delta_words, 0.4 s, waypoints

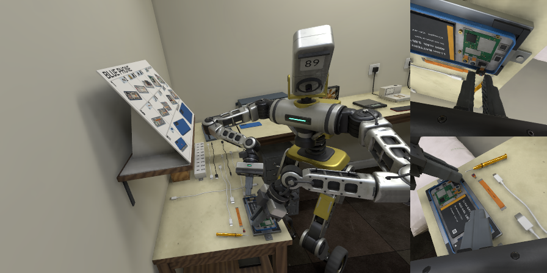R 82 555 631, -27 62 -74, -94 0 34, 0. L 79 571 507, -58 81 4, 3 7 -100, 12. Base. Camera 612, -7 41 91, 99 17 0

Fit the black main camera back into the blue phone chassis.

R right 0 L right 1 down 3 tipaway 0 close 3 B500500500
